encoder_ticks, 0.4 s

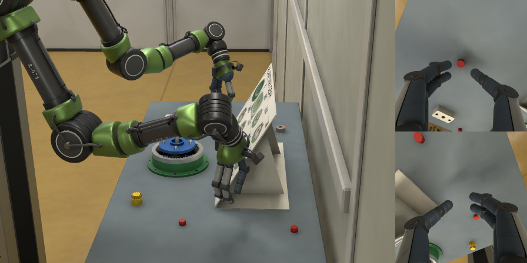R joints 7 18 93 37 -94 118, 592 -215 107, -1 0 -100, -45 -89 0, 30, tips 0 -24 144, 12 23 146, -12 23 146. L joints 46 19 82 41 -102 92, 474 531 52, 0 0 -100, 65 -76 0, 34, tips 0 26 145, 12 -25 147, -12 -25 147. Torso joints 668. Base. Camera 748 -1570 852, -16 91 -39, 99 16 -2
2127,2249,3109,2474,975,3395,30,0,-24,144,12,23,146,-12,23,146,2576,2267,2977,2514,883,3099,34,0,26,145,12,-25,147,-12,-25,147,668,0,0,2048

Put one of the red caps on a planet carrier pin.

2104,2396,2866,2454,1092,3384,34,0,-26,145,12,25,146,-12,25,147,2574,2261,2974,2511,910,3117,27,0,22,145,12,-21,146,-12,-21,146,668,0,0,2048
